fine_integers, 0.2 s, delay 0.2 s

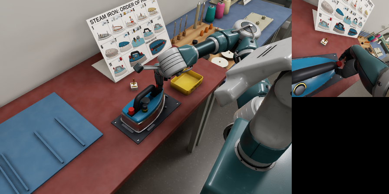R 421 -246 106, 0 0 -100, 65 -76 0, 16, tips 15 25 125, 15 69 126, 6 43 74, -10 40 66, -22 39 59. Base. Camera 113 308 707, 38 -57 -72, -83 -56 0
42094,-24560,10568,29458,10914,-15,1562,1516,2541,12462,1533,6897,12593,637,4308,7412,-975,3997,6595,-2155,3948,5943,0,0,0

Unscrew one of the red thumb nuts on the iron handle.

42137,-24585,10508,29441,10951,-37,656,1516,3141,12462,1535,6168,12595,629,4319,7434,-974,3999,6608,-2145,3948,5949,-11,-5,0
